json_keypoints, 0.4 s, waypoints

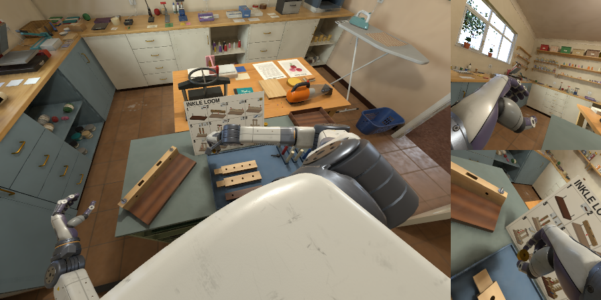R 486 -264 974, 0 0 -100, 100 8 -1, 12, tips 15 28 124, 15 66 126, 6 43 67, -10 42 60, -21 40 54. L 581 290 1007, 68 -67 -31, -70 -46 -55, 46, tips 15 -16 124, 20 -77 125, 4 -77 125, -13 -78 121, -28 -80 109. Base. Camera 107 -44 1610, 45 -34 -83, -61 -79 0
{"right": {"points": [486.6, -263.6, 1094.4, 470.2, -265.5, 974.5, 501.8, -262.9, 974.4], "thumb": [15.2, 28.0, 124.3], "index": [14.7, 66.0, 125.8], "middle": [6.4, 43.5, 67.1], "ring": [-9.6, 41.5, 59.5], "little": [-21.5, 40.2, 54.3]}, "left": {"points": [499.5, 370.0, 1043.8, 557.5, 274.7, 988.5, 603.8, 304.9, 1024.7], "thumb": [15.0, -16.2, 124.3], "index": [20.5, -77.1, 125.5], "middle": [3.8, -77.4, 125.0], "ring": [-12.7, -77.7, 121.2], "little": [-27.5, -80.2, 108.8]}, "base": [0.0, 0.0, 0.000]}

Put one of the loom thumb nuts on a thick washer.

{"right": {"points": [568.8, -181.8, 1113.2, 558.8, -183.2, 993.2, 578.7, -181.6, 993.2], "thumb": [15.2, 35.5, 122.8], "index": [15.8, 57.5, 123.8], "middle": [6.1, 44.5, 67.0], "ring": [-10.1, 41.6, 60.0], "little": [-20.6, 40.2, 53.8]}, "left": {"points": [499.6, 370.3, 1043.6, 557.4, 274.9, 988.3, 604.0, 305.2, 1024.6], "thumb": [14.9, -16.3, 124.3], "middle": [3.8, -77.7, 125.2], "ring": [-12.8, -77.4, 121.2], "little": [-27.8, -79.9, 109.6]}, "base": [0.0, 0.1, 0.000]}
